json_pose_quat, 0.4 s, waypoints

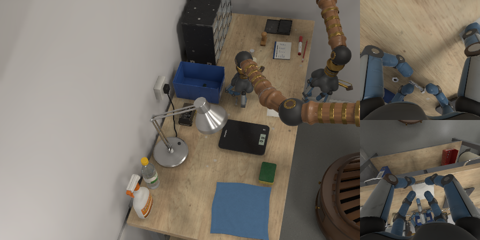R 436 -78 89, 27 12 -96, 77 57 28, 42, tips 0 -31 179, 31 0 179, 0 31 179, -31 0 179. L 761 -92 -1, -3 0 -100, -100 -8 3, 150, tips 0 135 166, 34 0 132, 0 -35 132, -34 0 132. Camera 495 1227 1710, 26 -53 -81, -95 -28 -13
{"right": {"position": [0.436, -0.078, 0.089], "rotation": [0.095, 0.448, 0.882, 0.113], "gripper": 0.042, "thumb": [0.000, -0.031, 0.179], "index": [0.031, 0.000, 0.179], "middle": [0.000, 0.031, 0.179], "ring": [-0.031, 0.000, 0.179]}, "left": {"position": [0.761, -0.092, -0.001], "rotation": [0.009, 0.736, -0.676, -0.011], "gripper": 0.150, "thumb": [0.000, 0.135, 0.166], "index": [0.034, 0.000, 0.132], "middle": [0.000, -0.035, 0.132], "ring": [-0.034, 0.000, 0.132]}}

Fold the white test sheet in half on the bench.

{"right": {"position": [0.431, -0.087, 0.069], "rotation": [0.020, 0.474, 0.848, 0.235], "index": [0.031, 0.000, 0.178], "ring": [-0.031, 0.000, 0.178]}, "left": {"position": [0.761, -0.092, -0.003], "rotation": [0.000, 0.738, -0.675, -0.003], "gripper": 0.147, "thumb": [0.000, 0.133, 0.168]}}
